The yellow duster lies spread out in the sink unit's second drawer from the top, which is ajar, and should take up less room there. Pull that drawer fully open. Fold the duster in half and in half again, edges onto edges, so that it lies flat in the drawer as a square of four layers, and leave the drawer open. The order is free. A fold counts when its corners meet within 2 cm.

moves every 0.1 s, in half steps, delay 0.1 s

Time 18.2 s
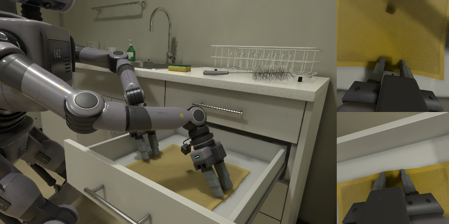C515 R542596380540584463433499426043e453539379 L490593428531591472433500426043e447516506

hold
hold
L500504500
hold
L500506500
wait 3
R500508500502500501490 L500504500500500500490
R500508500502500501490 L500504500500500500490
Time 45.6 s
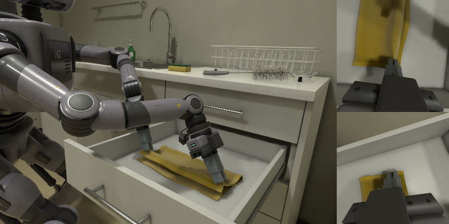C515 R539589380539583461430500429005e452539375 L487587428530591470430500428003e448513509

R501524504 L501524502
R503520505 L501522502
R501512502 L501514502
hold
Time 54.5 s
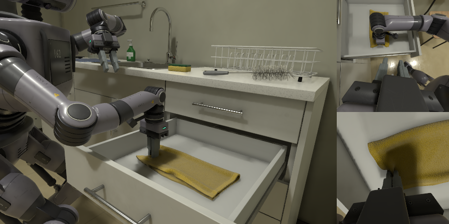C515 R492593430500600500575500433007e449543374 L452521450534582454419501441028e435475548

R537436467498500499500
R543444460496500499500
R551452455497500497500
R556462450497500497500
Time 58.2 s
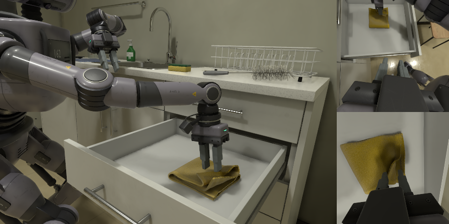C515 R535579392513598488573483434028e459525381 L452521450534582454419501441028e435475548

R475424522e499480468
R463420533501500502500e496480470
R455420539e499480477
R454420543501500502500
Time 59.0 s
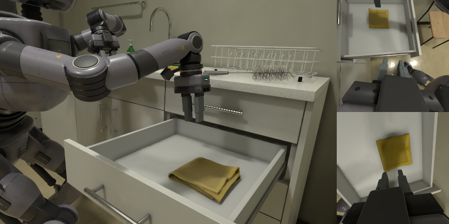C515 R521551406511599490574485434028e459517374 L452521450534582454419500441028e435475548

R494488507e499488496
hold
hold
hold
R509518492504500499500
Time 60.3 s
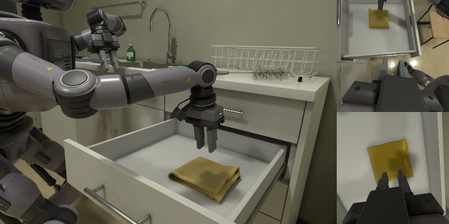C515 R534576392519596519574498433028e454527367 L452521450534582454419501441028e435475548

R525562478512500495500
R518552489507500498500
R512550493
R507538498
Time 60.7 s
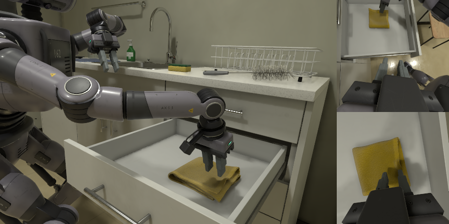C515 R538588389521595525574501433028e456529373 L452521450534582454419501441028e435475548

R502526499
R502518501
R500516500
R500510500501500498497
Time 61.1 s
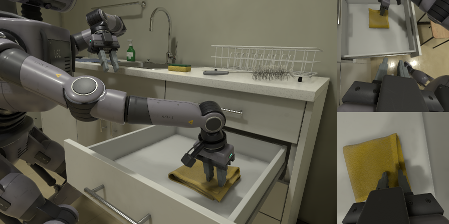C515 R539593389521595524575501433028e456530376 L452521450534582454419501441028e435475548

R500504500500500500496
R500502500500500500508
hold
L500500500
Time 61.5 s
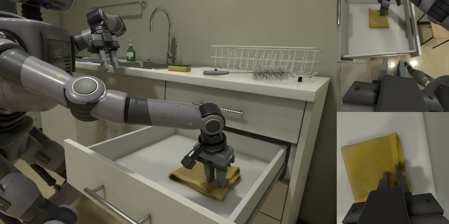C515 R539594389522594525575500433024e456530375 L452521450534582454419501441028e435475548

hold
hold
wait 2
R500504500
R500506500
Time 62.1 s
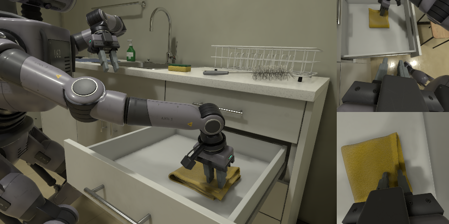C515 R539594389522594525575500433026e456530375 L452521450534582454419501441028e435475548

R500506500
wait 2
R500504500500500500490
R500504500500500500490
R500504500499500502490
hold
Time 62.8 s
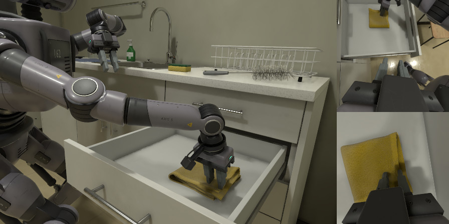C515 R539594389521595525574501433024e456530376 L452521450534582454419501441028e435475548

hold
R500504500500500500492
R500504500500500500492
R500504500500500500492
hold
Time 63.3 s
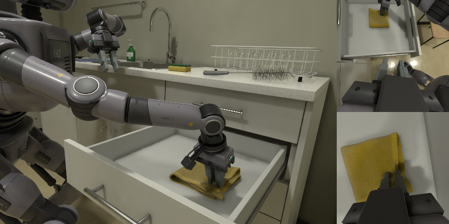C515 R539594389521595525574501433009e456530377 L452521450534582454419501441028e435475548

R498504499500500500495
R498504499500500500495
R500506500500500500495
R500506500
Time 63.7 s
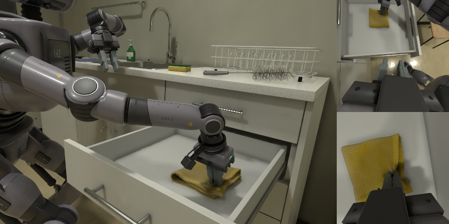C515 R539594389522594525574500433006e456530376 L452521450534582454419501441028e435475548

hold
hold
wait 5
R498494499
R496474501498500499500
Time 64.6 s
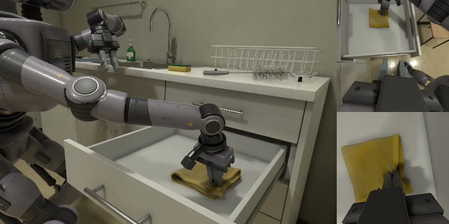C515 R539593389521595525575500433006e456530376 L452521450534582454419501441028e435475548

R494460500
R491456502
R491466502
R496484501
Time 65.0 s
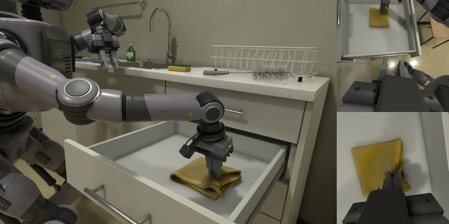C515 R537586389522595524574500433006e454530370 L452521450534582454419501441028e435475548

hold
hold
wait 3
R502498501
hold
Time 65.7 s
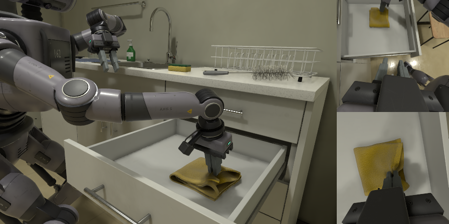C515 R537585389522595524575500433006e454530369 L452521450534582454419501441028e435475548

hold
hold
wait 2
R495514494
R493528490
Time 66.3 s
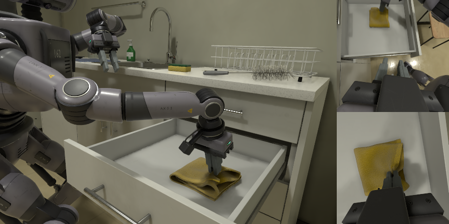C515 R537586389522595524575500433006e454530369 L452521450534582454419501441028e435475548

R494532492
R498528499
R499524504
R499520504
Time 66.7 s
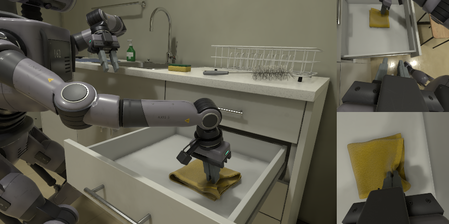C515 R536592388522595524575500433006e453533370 L452521450534582454419501441028e435475548

R499514502
hold
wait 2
R500504500499500502521
hold
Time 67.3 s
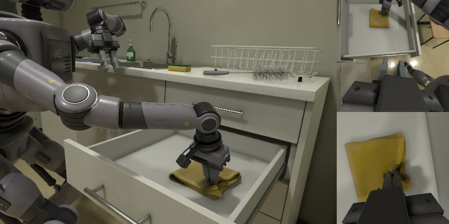C515 R536593388522595524574500433006e453533371 L452521450534582454419501441028e435475548

R500502500
hold
hold
hold
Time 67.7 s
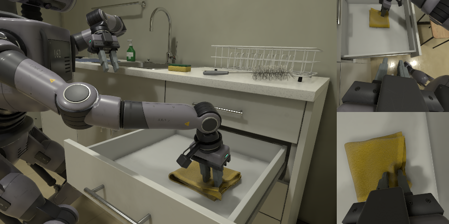C515 R536593388521595524575500433027e453533371 L452521450534582454419501441028e435475548

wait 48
R500494500
R500478500
R498466499498500501500
R498460499492500506500e511472499
R496466501489500509500
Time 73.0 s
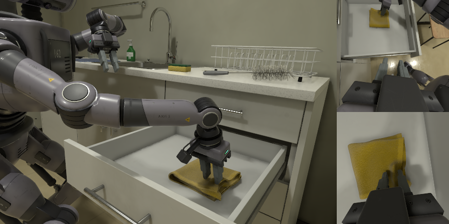C515 R536588388520595522575500433027e454530370 L452521450534582454419501441028e435475548

R495472503488500511500
R498484501491500510500
R500492500
hold
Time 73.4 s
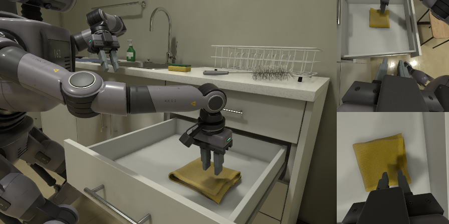C515 R535583389513598515574500433027e457526373 L452521450534582454419501441028e435475548

hold
hold
R508518494508498494500
R517534491514498487500
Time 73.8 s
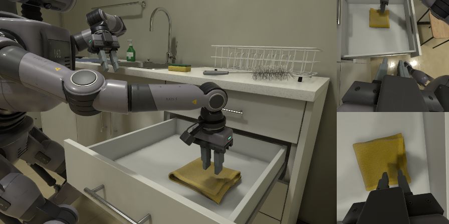C515 R536584388515597517575500434027e456526373 L452521450534582454419501441028e435475548

R518540489517500486500
R514530494514500487500
R508526494
R504520499
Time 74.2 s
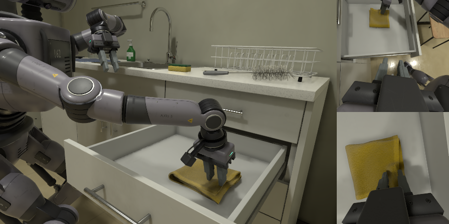C515 R539592386522594526575500434027e455530373 L452521450534582454419501441028e435475548

R501516502500500500497
R500514500
R500512500
R500506500500500500496
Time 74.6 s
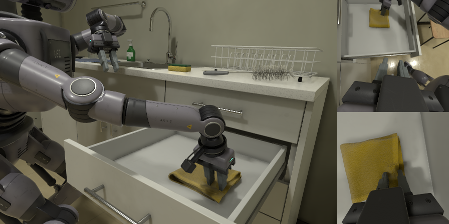C515 R539594386522594526575500434024e456530375 L452521450534582454419501441028e435475548

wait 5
R500504500500500500490
R500504500500500500490
R500504500500500500490
hold
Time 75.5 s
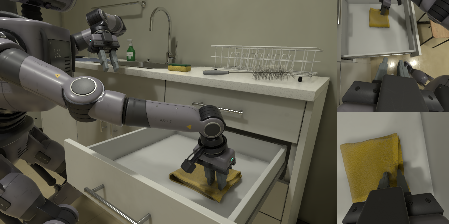C515 R539594386523594526575500434014e456530374 L452521450534582454419501441028e435475548

R500504500498500499491
R498504499500500500493
R498506499500500500495
hold
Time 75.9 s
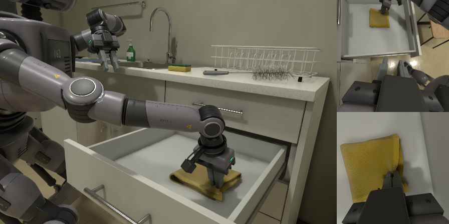C515 R539594386523594526575500434006e455530374 L452521450534582454419501441028e435475548

hold
hold
R498506499499500502490
hold
hold
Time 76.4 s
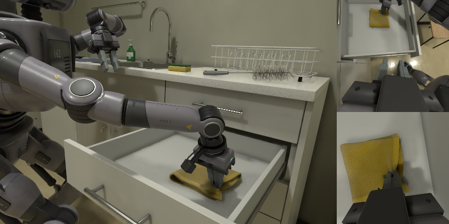C515 R539594387523594526575500434005e456530374 L452521450534582454419501441028e435475548

hold
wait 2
R495494503
R485472508
R477454516498502501500
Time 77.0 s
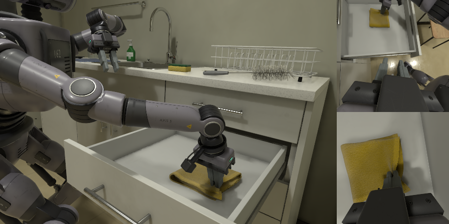C515 R538591387523594526575500434005e454531371 L452521450534582454419500441028e435475548

R473442519
R479454515
R490478505
hold
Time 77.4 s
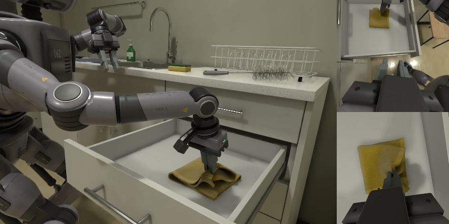C515 R534583390523594525575500433005e451532364 L452521450534582454419501441028e435475548

hold
hold
hold
R481490515498500499500
R462478530494502498500
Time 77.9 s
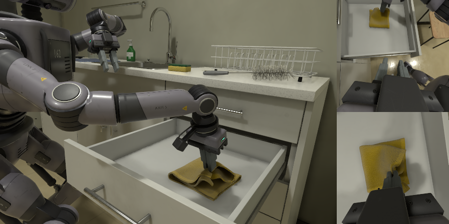C515 R533582392523594525575500433005e450532363 L452521450534582454419500441028e435475548

R448472541494502498500
R445470546494502498500e481504472
R442474548494502500500e487500480
R439480551492502500500e489502486
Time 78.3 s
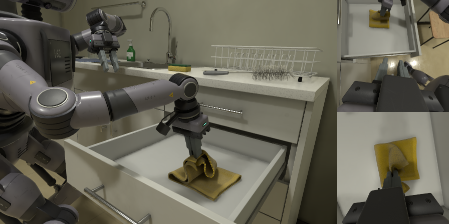C515 R521575402525595520573495432005e446534357 L452521450534582454419500441028e435475548

R441490551492502498500e492508493
R441500551490502497500e494510498
R441512551490502497500
R441522551490502497500
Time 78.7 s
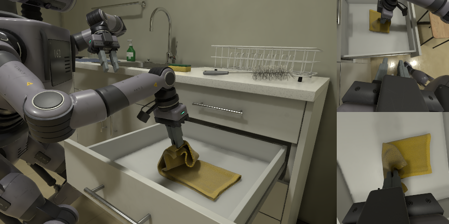C515 R509575413527595513572489432005e445536356 L452521450534582454419500441028e435475548

R444530548488504497500
R447536547489504495500
R452546542490502497500
R457552540492502500500
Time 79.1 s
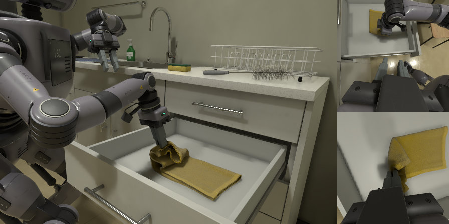C515 R496584424529596505570482431005e444541360 L452521450534582454419501441028e435475548

R466548530494502500500
R475538520494500498500
R486522511
R496506505
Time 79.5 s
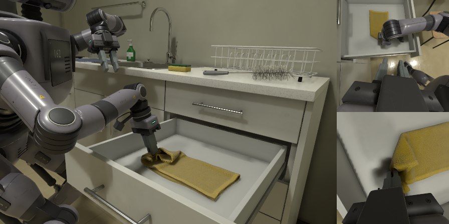C515 R491591428530595501570479432005e443545364 L452521450534582454419501441028e435475548

hold
hold
R501500498500500500524
hold
hold
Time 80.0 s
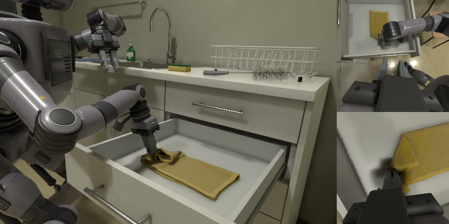C515 R491591428529596502570480432005e443545364 L452521450534582454419501441028e435475548

hold
hold
hold
hold
